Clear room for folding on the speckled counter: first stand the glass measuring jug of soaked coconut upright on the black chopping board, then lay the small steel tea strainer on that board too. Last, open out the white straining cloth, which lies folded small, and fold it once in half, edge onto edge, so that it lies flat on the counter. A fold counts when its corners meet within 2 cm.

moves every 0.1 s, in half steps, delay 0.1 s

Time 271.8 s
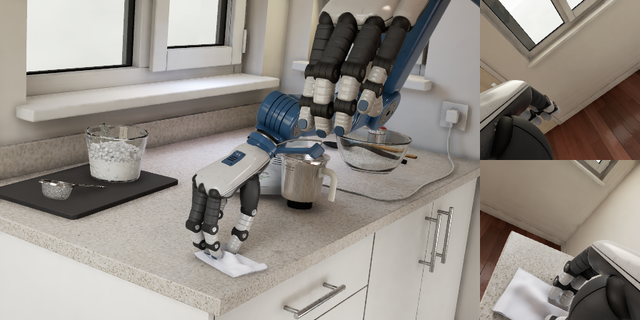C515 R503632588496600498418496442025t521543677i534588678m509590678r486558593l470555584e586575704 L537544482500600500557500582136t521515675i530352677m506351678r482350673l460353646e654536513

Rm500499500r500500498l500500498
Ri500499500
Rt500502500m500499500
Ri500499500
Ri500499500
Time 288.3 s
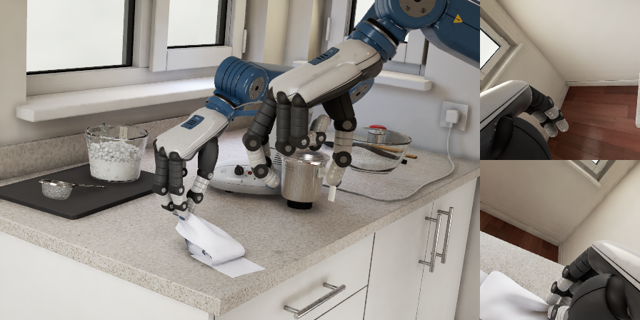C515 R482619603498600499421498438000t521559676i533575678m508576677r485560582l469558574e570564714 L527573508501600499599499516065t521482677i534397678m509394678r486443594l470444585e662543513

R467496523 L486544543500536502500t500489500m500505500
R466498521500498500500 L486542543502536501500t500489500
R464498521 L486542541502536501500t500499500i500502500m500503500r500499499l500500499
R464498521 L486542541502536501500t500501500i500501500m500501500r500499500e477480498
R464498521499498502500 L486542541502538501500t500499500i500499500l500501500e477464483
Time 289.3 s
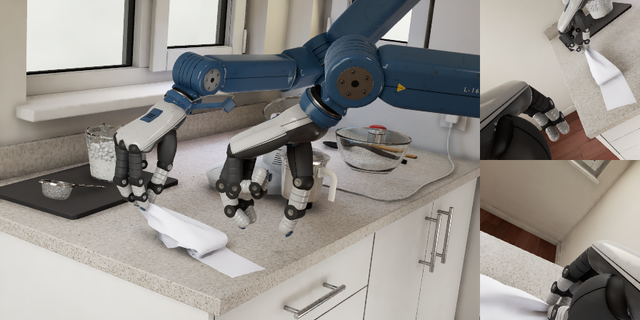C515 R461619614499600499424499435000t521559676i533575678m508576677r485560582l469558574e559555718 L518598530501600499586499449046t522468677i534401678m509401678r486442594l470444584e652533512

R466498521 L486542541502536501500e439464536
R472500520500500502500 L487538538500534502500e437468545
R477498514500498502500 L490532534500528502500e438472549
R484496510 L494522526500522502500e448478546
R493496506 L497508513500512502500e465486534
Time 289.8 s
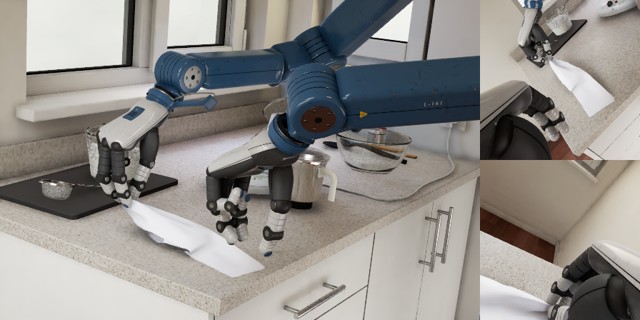C515 R452620618499600499425499434000t521559676i533575678m508576677r485560582l469558574e554551718 L513609540501600500567499426045t522467677i534401678m509400678r486442594l470444584e638524520

hold
hold
L506498500
hold
hold
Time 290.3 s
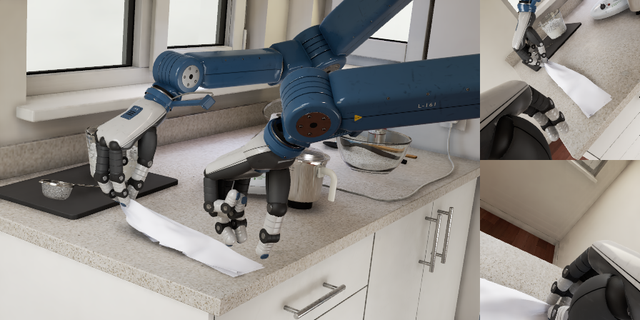C515 R452620619499600499425498434000t521559676i533575678m508576677r485560582l469558574e553551718 L513610541500600500564500424045t522467677i534401678m509400678r486442594l470444584e636523522

R502498501 L505494503
L507494504
R504498501
hold
hold
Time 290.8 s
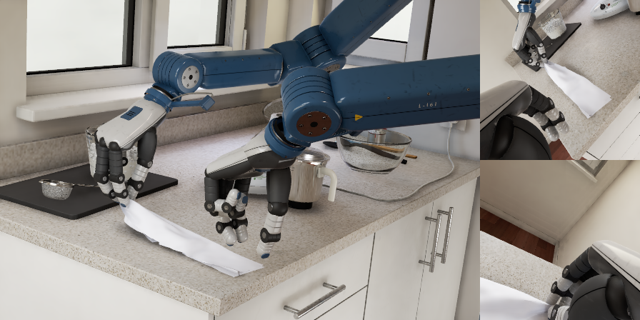C515 R452620619499600499425499434000t521559676i533575678m508576677r485560582l469558574e553551718 L513610541500600500565500424045t522467677i534401678m509400678r486442594l470444584e636523522

hold
hold
R502496500
hold
hold
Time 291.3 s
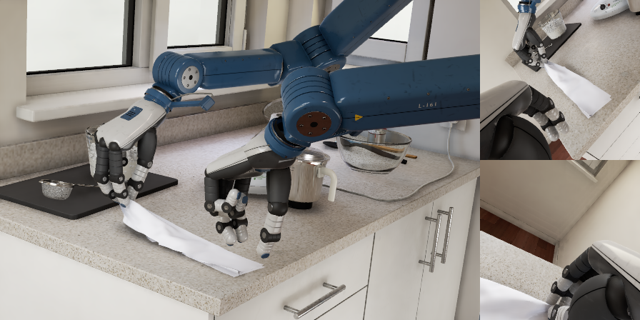C515 R451620619499600499425498434000t521559676i533575678m508576677r485560582l469558574e553551718 L513610541500600500565500424045t522467677i534401678m509400678r486442594l470444584e636523522

hold
hold
hold
hold
hold
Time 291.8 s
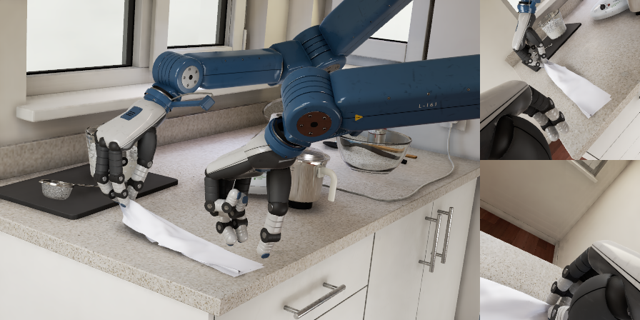C515 R452620619499600499425498434000t521559676i533575678m508576677r485560582l469558574e553551718 L513610541500600500565500424045t522467677i534401678m509400678r486442594l470444584e636523522

hold
hold
hold
hold
hold
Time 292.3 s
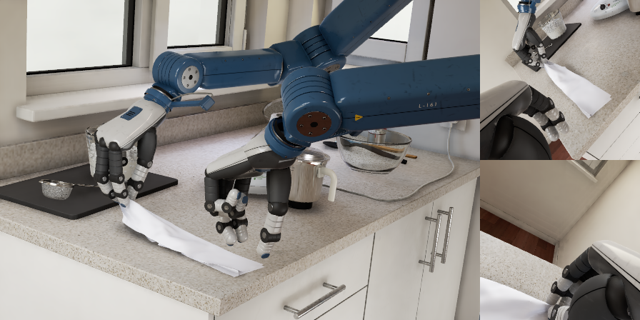C515 R452620619499600499425498434000t521559676i533575678m508576677r485560582l469558574e553551718 L513610541500600500565500424045t522467677i534401678m509400678r486442594l470444584e636523522

hold
hold
hold
hold
hold
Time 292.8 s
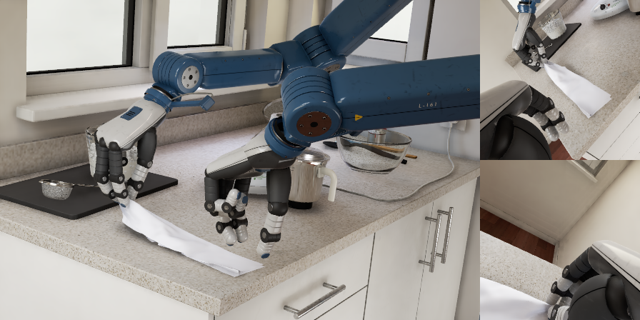C515 R452620619499600499425498434000t521559676i533575678m508576677r485560582l469558574e553551718 L513610541500600500565500424045t522467677i534401678m509400678r486442594l470444584e636523522

hold
hold
hold
hold
hold
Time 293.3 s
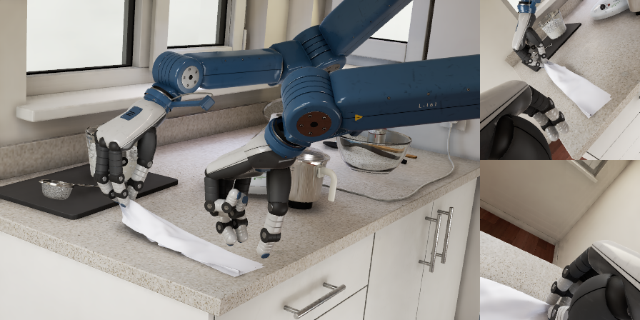C515 R452620619499600499425498434000t521559676i533575678m508576677r485560582l469558574e553551718 L513610541500600500565500424045t522467677i534401678m509400678r486442594l470444584e636523522

hold
hold
hold
hold
hold
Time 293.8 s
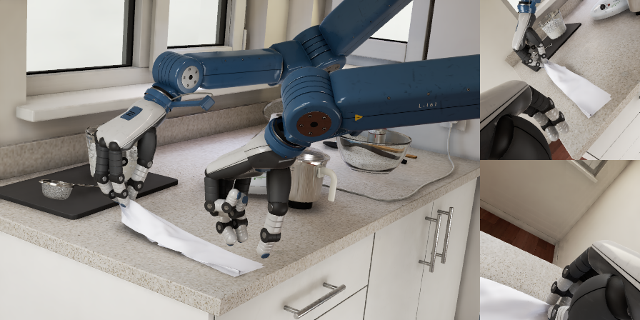C515 R452620619499600499425498434000t521559676i533575678m508576677r485560582l469558574e553551718 L513610541500600500565500424045t522467677i534401678m509400678r486442594l470444584e636523522

hold
hold
hold
hold
hold
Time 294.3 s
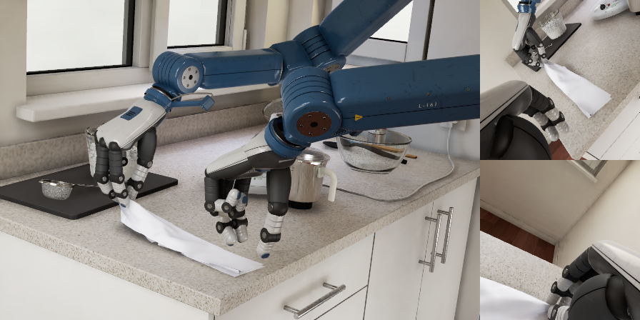C515 R452620619499600499425498434000t521559676i533575678m508576677r485560582l469558574e553551718 L513610541500600500565500424045t522467677i534401678m509400678r486442594l470444584e636523522

hold
hold
hold
hold
hold
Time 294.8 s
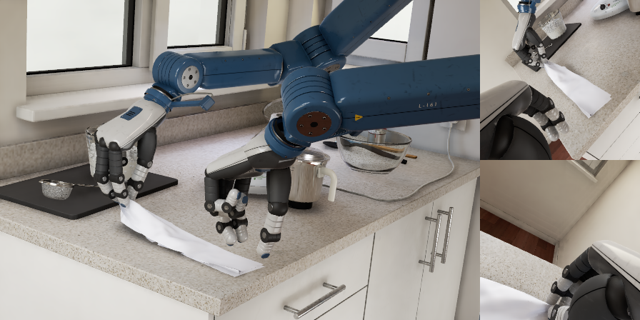C515 R452620619499600499425498434000t521559676i533575678m508576677r485560582l469558574e553551718 L513610541500600500565500424045t522467677i534401678m509400678r486442594l470444584e636523522

hold
hold
hold
hold
hold
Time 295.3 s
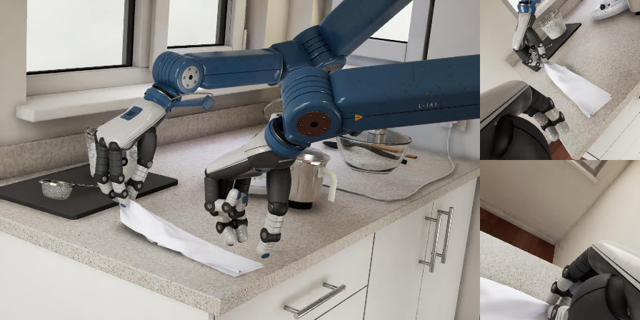C515 R452620619499600499425498434000t521559676i533575678m508576677r485560582l469558574e553551718 L513610541500600500565500424045t522467677i534401678m509400678r486442594l470444584e636523522

hold
hold
hold
hold
hold
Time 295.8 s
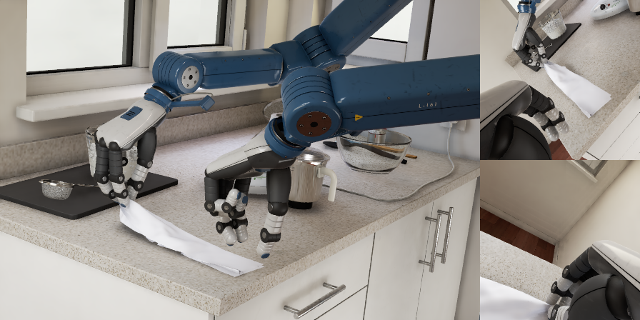C515 R452620619499600499425498434000t521559676i533575678m508576677r485560582l469558574e553551718 L513610541500600500565500424045t522467677i534401678m509400678r486442594l470444584e636523522

hold
hold
hold
hold
hold
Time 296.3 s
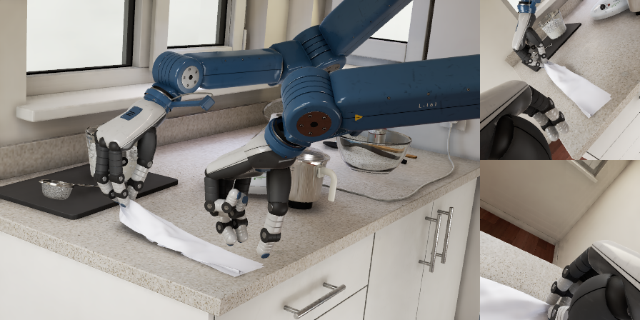C515 R452620619499600499425498434000t521559676i533575678m508576677r485560582l469558574e553551718 L513610541500600500565500424045t522467677i534401678m509400678r486442594l470444584e636523522

hold
hold
hold
hold
hold
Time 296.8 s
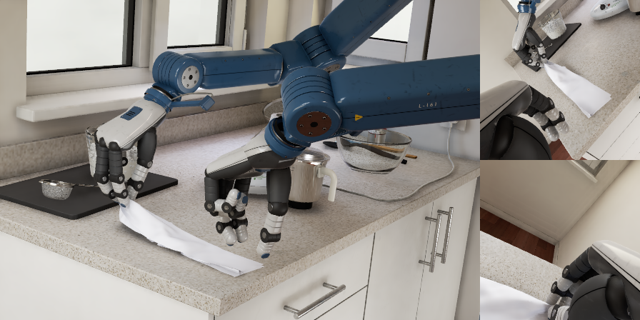C515 R452620619499600499425498434000t521559676i533575678m508576677r485560582l469558574e553551718 L513610541500600500565500424045t522467677i534401678m509400678r486442594l470444584e636523522

hold
hold
hold
hold
R509482504500502500500
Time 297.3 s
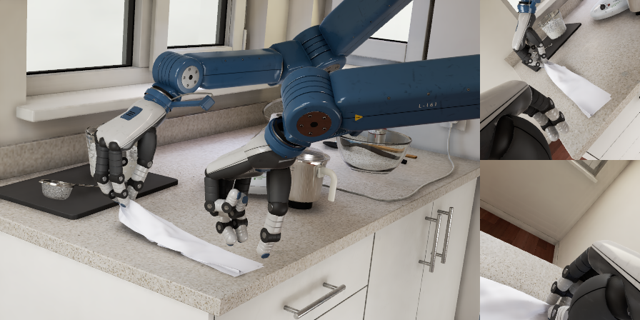C515 R452620619499600499425498434000t521559676i533575678m508576677r485560582l469558574e553551718 L513610541500600500565500424045t522467677i534401678m509400678r486442594l470444584e636523522

R516468506500504500500
R520458507500504500500
R524454506500504500500
R525452508500504500500
R527456510500506500500
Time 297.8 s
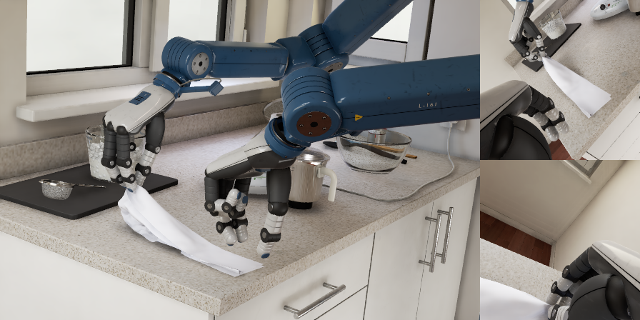C515 R455611620498600499422498437000t521559676i533575678m508576677r485560582l469558574e555550721 L513610541500600500565500424045t522467677i534401678m509400678r486442594l470444584e636523522

R530458513501506498500
R533462516501506498500
R535466522502508500500
R537472526502508500500
R542478527501508498500 L506496500
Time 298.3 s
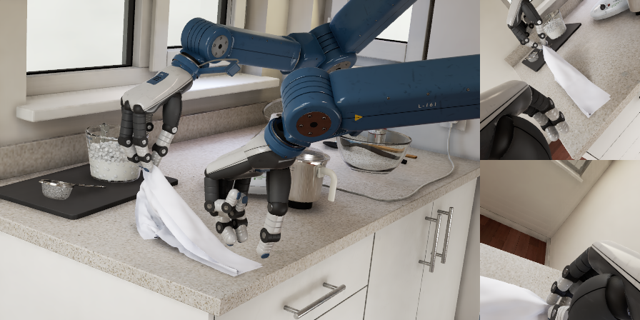C515 R463601625498600499418497442000t521559676i533575678m508576677r485560582l469558574e561549727 L513610541500600500565500424045t522467677i534401678m509400678r486442594l470444584e636523522

R542484528500508498500
R540486529500508498500
R538488529501506498500
R533488523502506500500
R525490518
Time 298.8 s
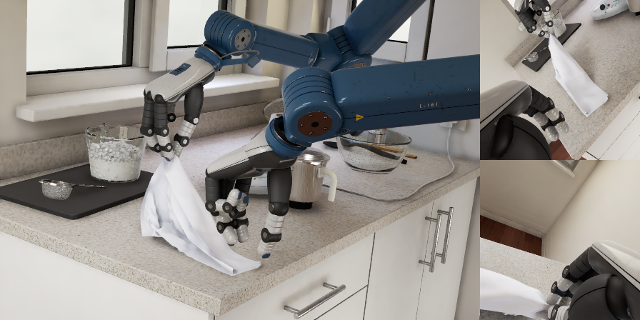C515 R473598632498600498414498448000t521559676i533575678m508576677r485560582l469558574e572550733 L513610541500600500565500424045t522467677i534401678m509400678r486442594l470444584e636523522

R517492508
R507496502
hold
hold
hold
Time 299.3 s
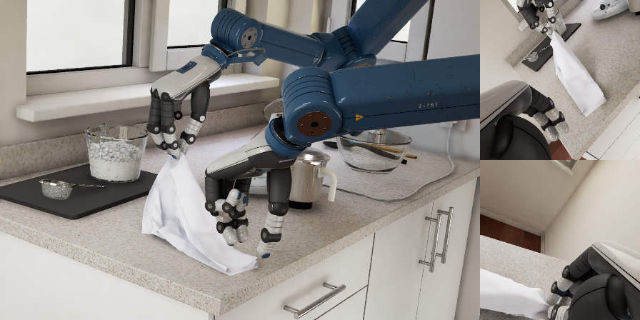C515 R475597634498600499414498449000t521559676i533575678m508576677r485560582l469558574e575550734 L513610541500600500565500424045t522467677i534401678m509400678r486442594l470444584e636523522

hold
R504496501500502500500
hold
hold
R502498501
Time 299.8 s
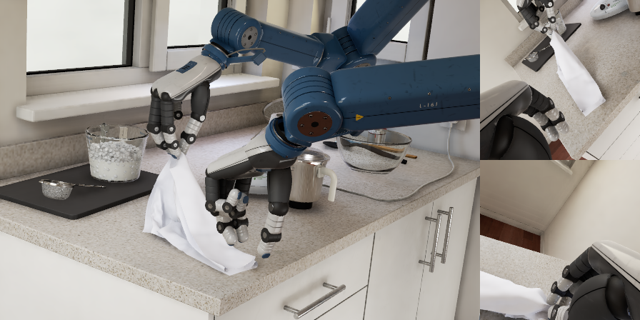C515 R475597634498600499413498450000t521559676i533575678m508576677r485560582l469558574e575551734 L513610541500600500565500424045t522467677i534401678m509400678r486442594l470444584e636523522

hold
hold
hold
hold
hold
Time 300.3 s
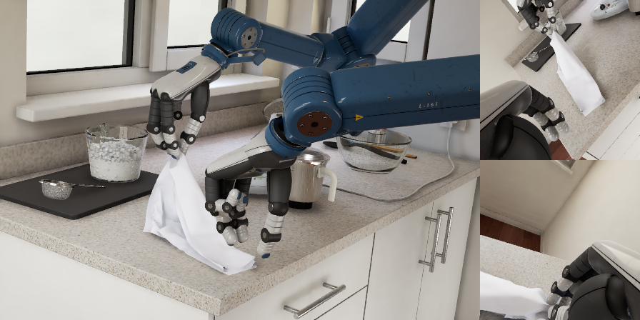C515 R475597634499600499413498450000t521559676i533575678m508576677r485560582l469558574e575551734 L513610541500600500565500424045t522467677i534401678m509400678r486442594l470444584e636523522

hold
hold
hold
hold
hold
